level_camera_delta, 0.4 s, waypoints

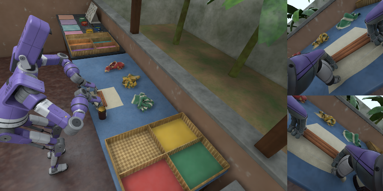R -291 1010 960, 3 100 2, 89 -3 46, 4, tips 15 38 123, 21 58 125, 4 58 125, -12 58 122. L -368 1010 1118, 3 100 2, -89 3 -46, 24, tips 15 -28 124, 21 -67 125, 4 -68 125, -12 -67 122. Base. Camera 1025, 7 66 75, 99 -11 0

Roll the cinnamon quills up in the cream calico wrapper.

R496502497500500500532t500479500i499513500m500512500r500512500 L495502498500500499518t500513500i500494500m500496500r500495500 B500500500
